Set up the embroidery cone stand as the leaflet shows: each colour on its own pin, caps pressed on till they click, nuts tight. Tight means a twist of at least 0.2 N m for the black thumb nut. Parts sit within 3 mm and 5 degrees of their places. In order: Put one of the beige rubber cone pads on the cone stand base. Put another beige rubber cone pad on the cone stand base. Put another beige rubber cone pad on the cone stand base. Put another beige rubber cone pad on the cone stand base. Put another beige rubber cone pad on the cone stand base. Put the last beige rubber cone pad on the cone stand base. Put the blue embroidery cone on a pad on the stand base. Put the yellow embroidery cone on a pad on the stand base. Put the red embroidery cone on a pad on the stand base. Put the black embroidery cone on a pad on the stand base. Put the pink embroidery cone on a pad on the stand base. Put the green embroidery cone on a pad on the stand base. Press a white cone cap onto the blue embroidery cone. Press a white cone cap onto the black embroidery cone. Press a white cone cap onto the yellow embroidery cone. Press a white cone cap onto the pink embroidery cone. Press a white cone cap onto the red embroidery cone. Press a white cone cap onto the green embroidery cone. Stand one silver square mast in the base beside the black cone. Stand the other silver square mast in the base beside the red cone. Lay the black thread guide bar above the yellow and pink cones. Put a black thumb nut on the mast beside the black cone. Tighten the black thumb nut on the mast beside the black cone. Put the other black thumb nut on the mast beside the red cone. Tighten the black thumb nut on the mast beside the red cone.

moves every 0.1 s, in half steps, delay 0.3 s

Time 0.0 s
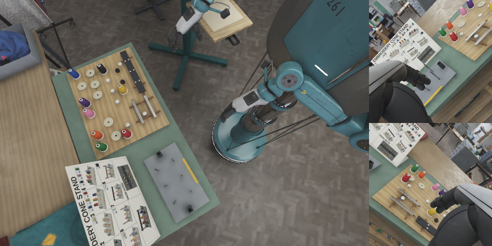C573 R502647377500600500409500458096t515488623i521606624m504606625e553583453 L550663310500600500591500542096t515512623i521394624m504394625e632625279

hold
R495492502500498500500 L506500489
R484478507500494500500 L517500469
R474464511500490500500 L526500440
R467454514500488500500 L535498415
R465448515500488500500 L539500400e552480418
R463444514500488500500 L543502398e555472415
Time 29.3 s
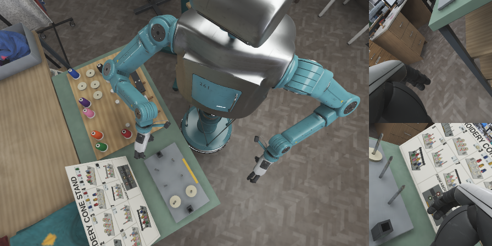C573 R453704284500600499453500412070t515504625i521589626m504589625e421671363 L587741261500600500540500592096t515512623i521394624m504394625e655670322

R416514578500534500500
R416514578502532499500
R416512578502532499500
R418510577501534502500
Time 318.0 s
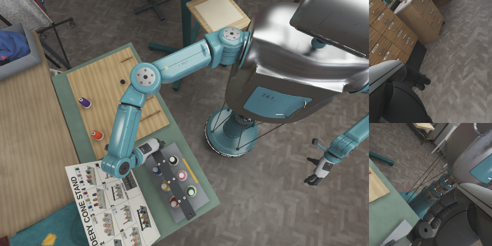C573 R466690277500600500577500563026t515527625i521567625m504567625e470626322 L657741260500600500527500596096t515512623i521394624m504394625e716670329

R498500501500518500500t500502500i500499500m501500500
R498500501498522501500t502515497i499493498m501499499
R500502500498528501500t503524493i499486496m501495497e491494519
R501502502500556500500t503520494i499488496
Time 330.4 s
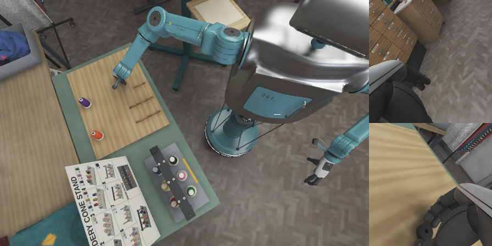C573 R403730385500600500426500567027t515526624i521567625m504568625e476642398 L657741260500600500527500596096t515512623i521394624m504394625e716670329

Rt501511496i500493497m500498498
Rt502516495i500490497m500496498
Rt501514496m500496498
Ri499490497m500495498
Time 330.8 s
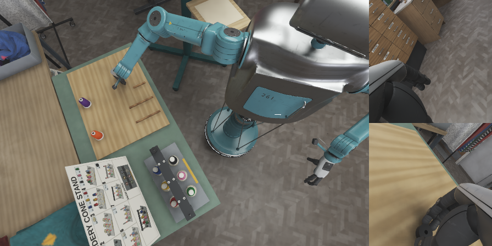C573 R403730385500600500426500567022t515527625i521564626m504565625e476642398 L657741260500600500527500596096t515512623i521394624m504394625e716670329

Rt501509498i499493498m500496499
R497490499
R497474499m500497499
R500452500e514488522
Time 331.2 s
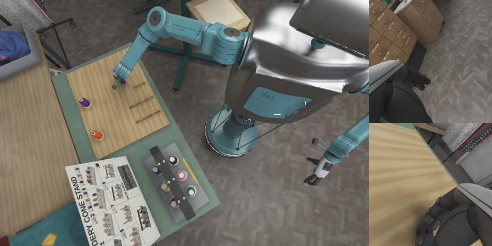C573 R403730385500600500426500567019t515529624i522563625m504564625e476642398 L657741260500600500527500596096t515512623i521394624m504394625e716670329

R500430500e516486528
R500428500t501510497
R500444500t501512497i499492498m501496499
R500466500t501514496i499491497
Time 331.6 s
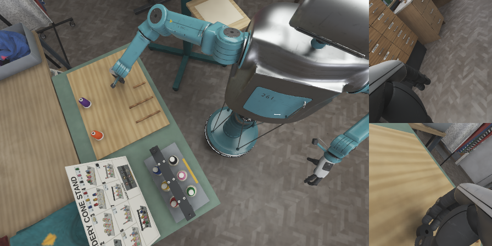C573 R403725385500600500426500567020t515529624i521563625m504564625e477640400 L657741260500600500527500596096t515512623i521394624m504394625e716670329

Rt501512497i499492498
R498498501
Ri500492498
hold
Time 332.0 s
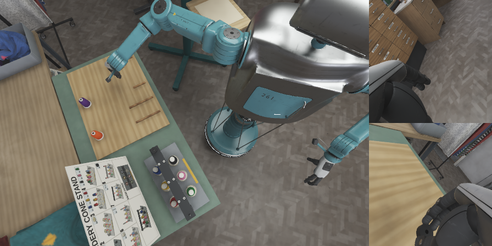C573 R403713385500600500426500567020t515529624i521563625m504564625e480637405 L657741260500600500527500596096t515512623i521394624m504394625e716670329

B503500505
B513500518
B525500535
B536500550
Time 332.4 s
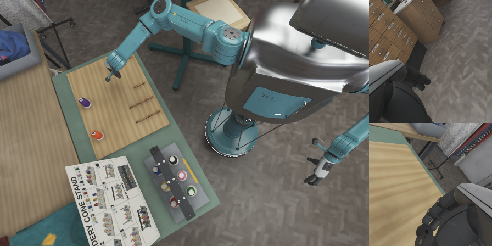C573 R403712385500600500426500567020t515529624i521563625m505564625e480637405 L657741260500600500527500596096t515512623i521394624m504394625e716670329

R499500494 B542501559
B543501560
B538501554
B529500542
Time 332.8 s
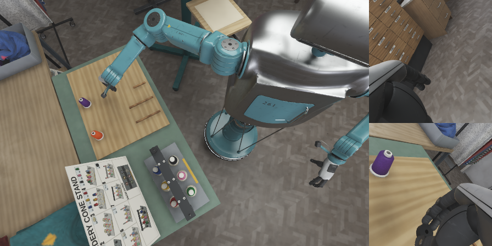C573 R399712364500600500421500562020t515529624i521563625m505564625e473637384 L661741257500600500520500598096t515512623i521394624m504394625e715670331

B517500524
hold
hold
hold
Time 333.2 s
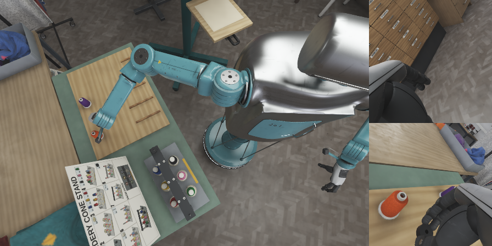C573 R397712308500600500411500546020t515529624i521563625m505564625e466637347 L674741251500600500502500600096t515512623i521394624m504394625e714670334

hold
hold
hold
hold
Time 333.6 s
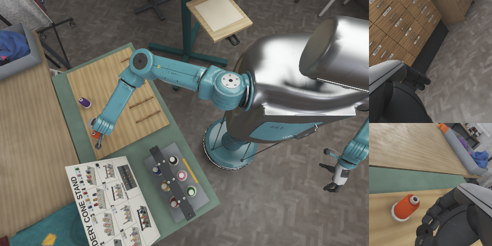C573 R397712305500600500411500545020t515529624i521563625m505564625e465637344 L675741252500600500501500600096t515512623i521394624m504394625e714670334

R500482500500498500500
R505464496500494500500
R525460482500482500500
R546466465500470500500
